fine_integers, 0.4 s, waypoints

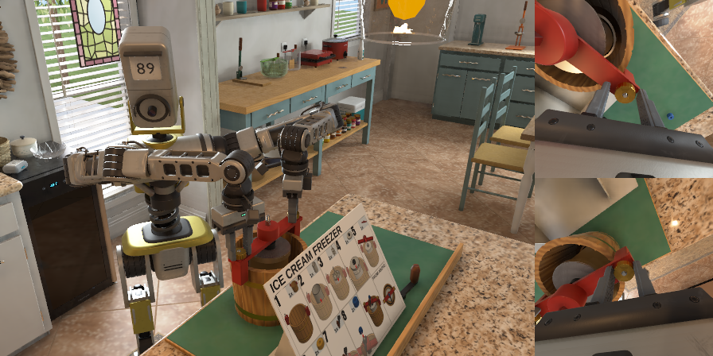R 489 110 236, 0 0 -100, 30 -95 0, 31. L 360 294 236, 0 0 -100, -89 45 0, 44. Base. Camera 1357 -123 824, -86 30 -41, 33 94 0
48936,11003,23582,31014,4816,63,3106,36029,29366,23555,16382,-26766,-13,4403,0,0,0

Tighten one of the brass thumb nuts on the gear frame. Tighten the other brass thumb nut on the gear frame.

48792,11057,23581,31021,4848,12,2129,35983,29291,23553,16382,-26766,-13,266,-1,0,4
